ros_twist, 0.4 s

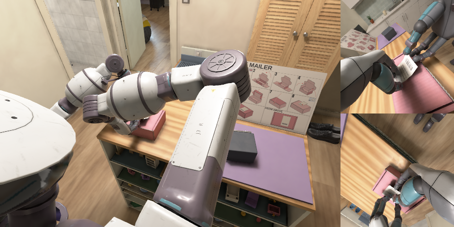R 621 145 1023, 95 2 -32, -31 -12 -94, 18, tips 22 39 153, 30 77 155, 6 77 154. L 715 177 984, 1 4 -100, -3 100 4, 25, tips 22 -35 154, 30 -81 155, 6 -81 155. Base. Camera 78 -266 1649, 67 29 -68, 38 -93 -3

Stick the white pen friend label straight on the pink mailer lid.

right_twist: {linear: {x: -0.031, y: -0.125, z: 0.010}, angular: {x: 0.13, y: 0.33, z: 0.62}}
right_gripper: {position: 0.018}
right_thumb: {thumb_x: 0.000, thumb_y: 0.000, thumb_z: 0.000}
right_index: {index_x: 0.000, index_y: 0.000, index_z: 0.000}
right_middle: {middle_x: 0.000, middle_y: 0.000, middle_z: 0.000}
left_twist: {linear: {x: 0.000, y: 0.000, z: 0.000}, angular: {x: 0.00, y: 0.00, z: 0.00}}
left_gripper: {position: 0.028}
left_thumb: {thumb_x: 0.000, thumb_y: 0.000, thumb_z: 0.000}
left_index: {index_x: 0.000, index_y: -0.003, index_z: 0.001}
left_middle: {middle_x: 0.000, middle_y: 0.003, middle_z: 0.000}
cmd_vel: {linear: {x: 0.000, y: 0.000}, angular: {z: 0.000}}
